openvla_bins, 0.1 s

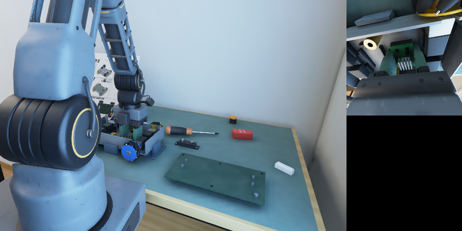R -140 67 720, -3 94 35, 93 16 -34, 37. Base. Camera 362, 3 -93 -35

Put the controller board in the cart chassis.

128 128 128 128 129 128 139 128 128 128
